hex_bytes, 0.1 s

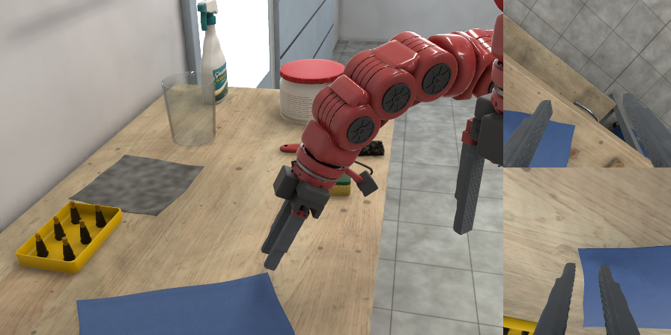R 7 482 631, -44 90 -4, 9 0 -100, 26. L 220 308 405, 0 100 0, 49 0 -87, 80. Camera 529, -2 47 88, 100 4 0

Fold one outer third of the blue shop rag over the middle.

7F07F98778017B87FEACE800800800800800800000
